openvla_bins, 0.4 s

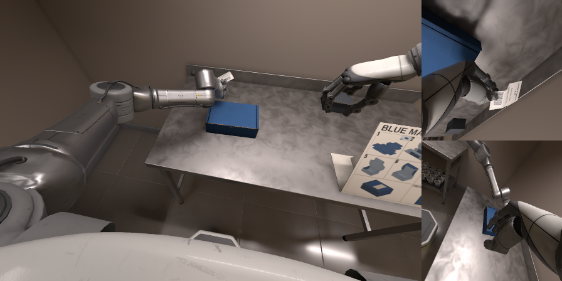R 346 -85 445, 0 58 82, -87 -40 28, 27, tips 15 29 134, 25 72 135, 7 72 135, -11 43 72. L 71 -302 861, 51 -64 57, -3 -67 -74, 0, tips 18 -45 135, 26 -57 135, 7 -56 135, -11 -45 62. Base. Camera 676, 0 -58 -81

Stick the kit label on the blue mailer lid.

117 119 155 123 136 131 40 129 138 126 128 125 127 128 124 126 128 128 127 129 149 112 124 126 147 0 128 128 128 128 128 128 128 128 128 128 128 128 128 128 128
